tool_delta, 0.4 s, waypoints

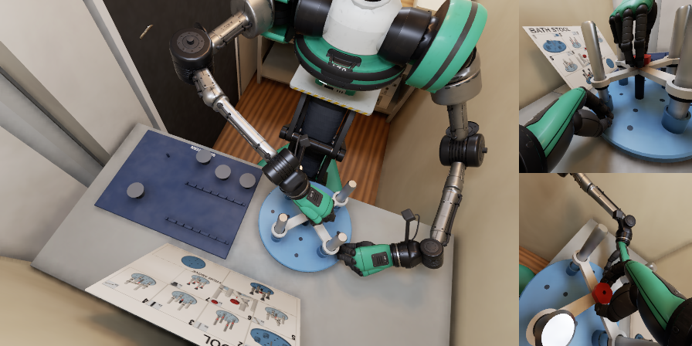R 160 671 226, 2 100 0, 90 -2 -43, 37, tips 14 19 124, 23 71 126, 7 71 125, -10 41 58, -22 41 53. L 254 766 148, -44 83 35, 87 29 40, 0, tips 16 -45 123, 23 -51 125, 6 -48 123, -10 -43 56, -22 -42 51. Base. Camera 804, 2 89 45, 100 -2 0

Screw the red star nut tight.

R502501501499501564485t503514498i499493498m500494498r499502498l500501498 L497503505499500499500t502484493i498509496m499506498r500500500l500500500
